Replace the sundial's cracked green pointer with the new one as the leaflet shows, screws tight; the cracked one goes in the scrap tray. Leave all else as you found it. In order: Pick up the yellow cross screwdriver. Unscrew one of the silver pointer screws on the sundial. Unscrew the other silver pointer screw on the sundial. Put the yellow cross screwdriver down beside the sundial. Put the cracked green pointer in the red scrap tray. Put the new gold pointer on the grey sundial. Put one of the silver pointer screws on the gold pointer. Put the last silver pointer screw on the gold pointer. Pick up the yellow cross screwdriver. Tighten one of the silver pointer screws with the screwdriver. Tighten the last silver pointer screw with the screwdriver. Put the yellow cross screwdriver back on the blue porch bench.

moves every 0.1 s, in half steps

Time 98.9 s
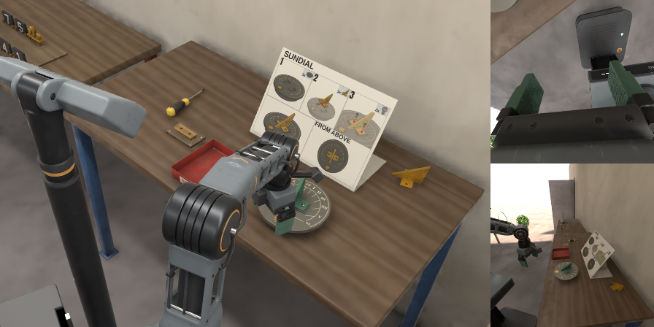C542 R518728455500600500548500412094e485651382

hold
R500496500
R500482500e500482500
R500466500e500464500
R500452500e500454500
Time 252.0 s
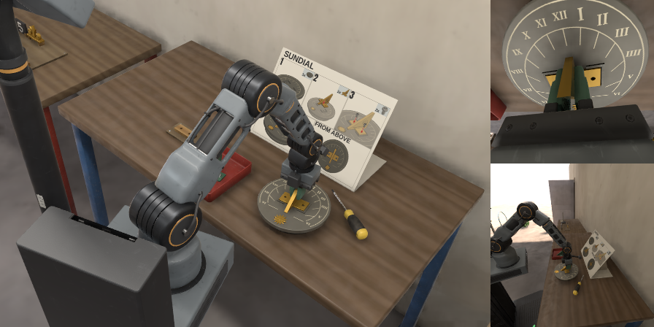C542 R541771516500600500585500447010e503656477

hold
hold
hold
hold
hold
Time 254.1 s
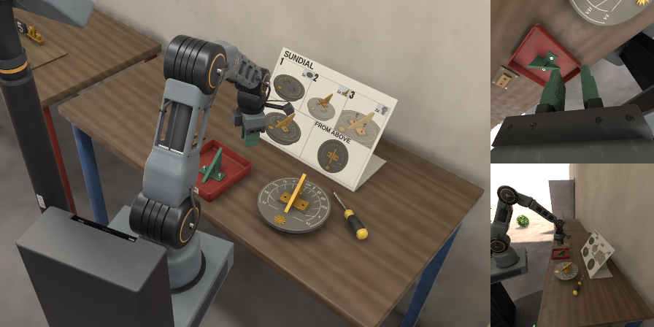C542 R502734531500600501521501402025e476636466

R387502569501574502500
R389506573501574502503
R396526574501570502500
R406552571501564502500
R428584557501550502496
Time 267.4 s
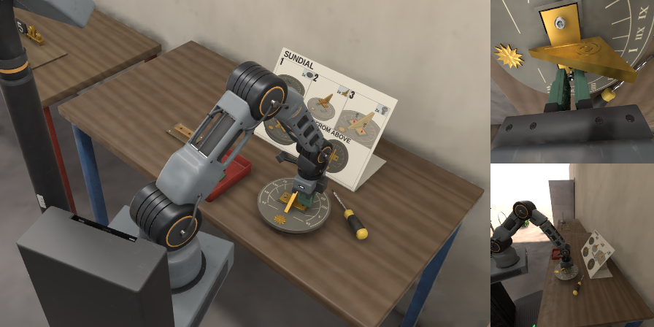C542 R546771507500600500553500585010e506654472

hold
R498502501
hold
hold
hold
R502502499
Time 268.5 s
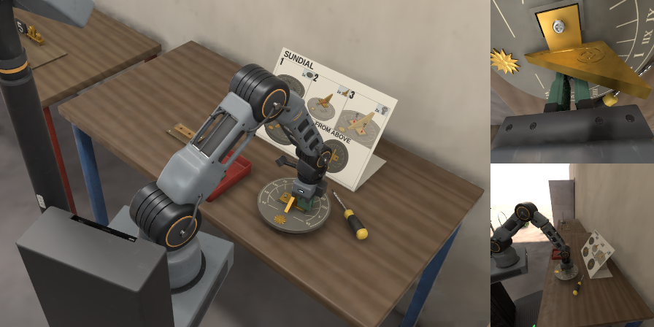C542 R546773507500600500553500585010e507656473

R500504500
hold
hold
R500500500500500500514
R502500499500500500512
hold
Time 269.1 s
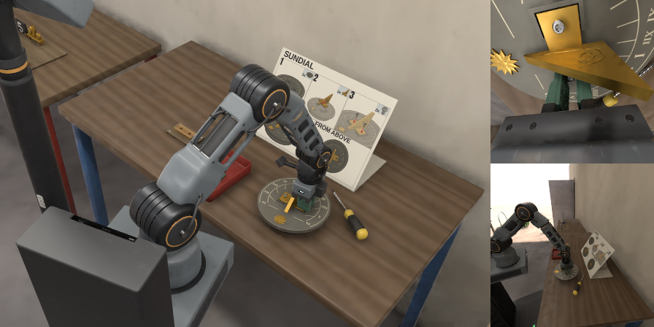C542 R546774507500600500553500585019e507656473

R500500500
hold
hold
hold
hold
R500480500
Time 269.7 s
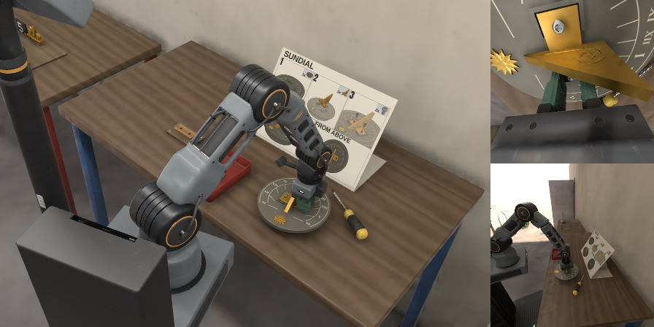C542 R546773507500600500553500585022e507656473

R506462499500504500507
R530456489500518500500
R561466478500532500519
R590492469501546502500
R605516464499556503525
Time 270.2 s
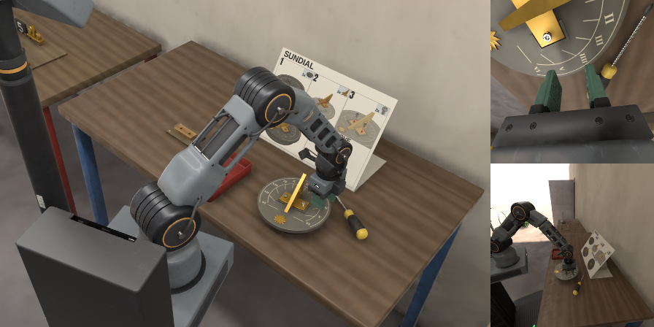C542 R560766503500600501573500568040e510655468

R610530459498560501500
R605532459499558498511
R585526468499546498500
R561520478500532500500
R530510489500516500500
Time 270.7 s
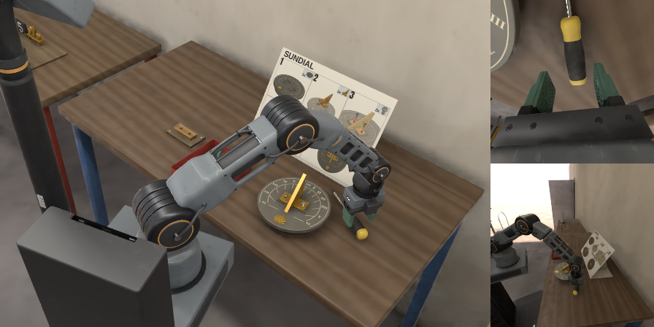C542 R582773495499600500594501534056e523669465

hold
hold
R501500502
hold
R500500500
R500504500
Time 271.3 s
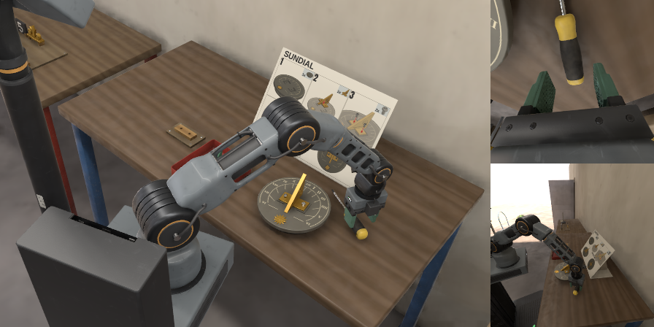C542 R582773494499600500594501533056e524670465

R502524499500504500500
R502548499500506500500
R500554500
R500546500
R500526500
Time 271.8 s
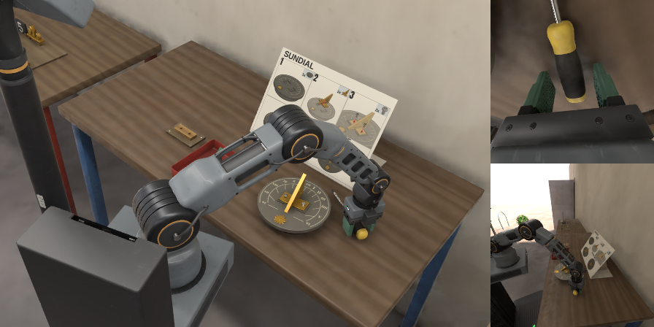C542 R583782494499600500595501531056e527676466

hold
hold
R500500500499500498460
R500500500500500500460
R498500501500500500460
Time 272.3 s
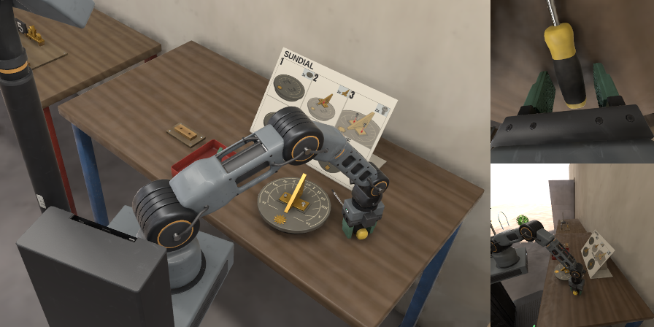C542 R583784494500600500595500531056e527677466

hold
hold
hold
R500500500500500500460
R500500500500500500460
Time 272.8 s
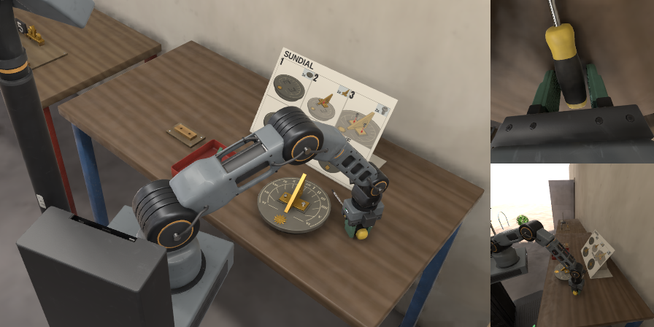C542 R582784494500600500595500531035e527677466

R500500500500500500465
hold
hold
hold
R502478499
R503452496498496496500
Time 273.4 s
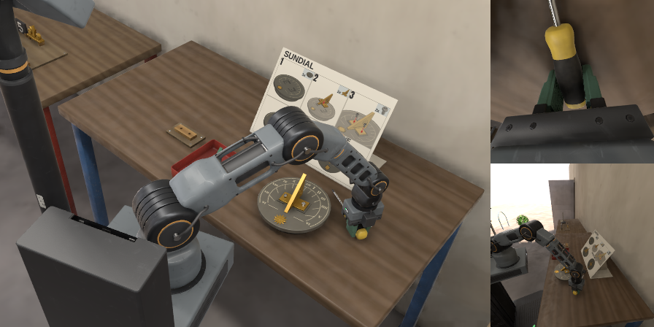C542 R582783494500600500595500531029e526676466

R509420486495482487500
R515400477489466479500
R528386467480448470500
R540382464469436462500
R548382475461430459500
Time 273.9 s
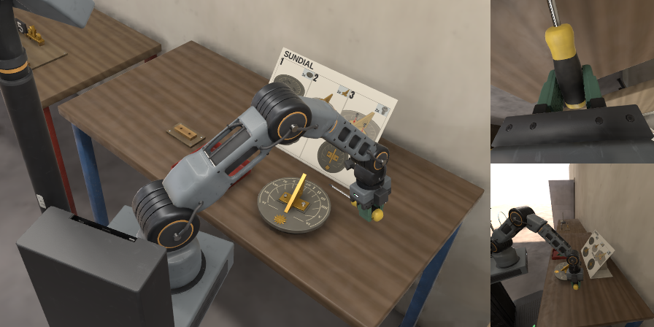C542 R588758488523597491577488562029e517658462

R552386491458432461500
R549414504457442468500
R545454508461454473500
R530514507476472483500
R513560504489488492500
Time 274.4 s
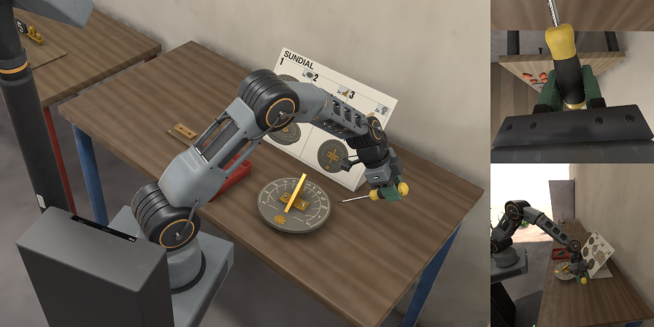C542 R599742488554581479538499592029e512653463

R497576504496496497500
R485568506
R475546508
R471530510
R480514508
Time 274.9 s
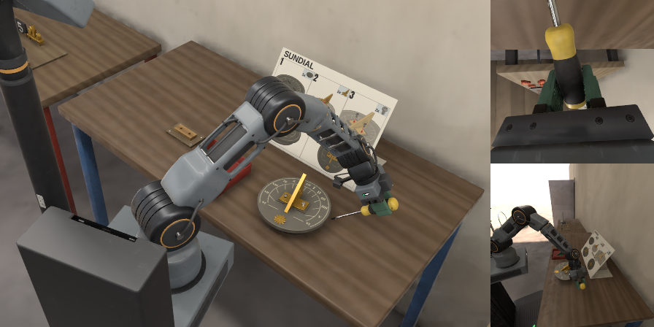C542 R596756489556580479536500593029e515659467

hold
hold
hold
R485484506503500510500
R467468510507500519500
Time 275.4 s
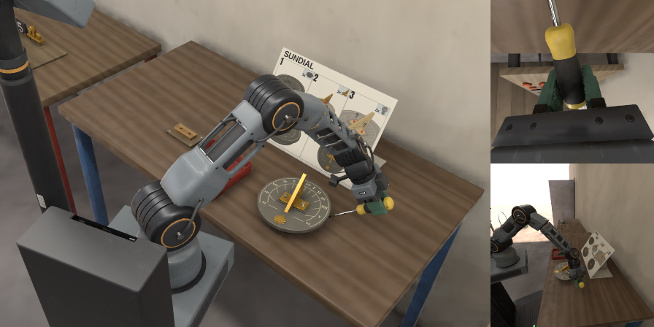C542 R594756490554582479537500593029e514658467

R453456518511500526500
R446456521512500532500
R439458525515500537500
R435464527516500539500
R432468526517500541500
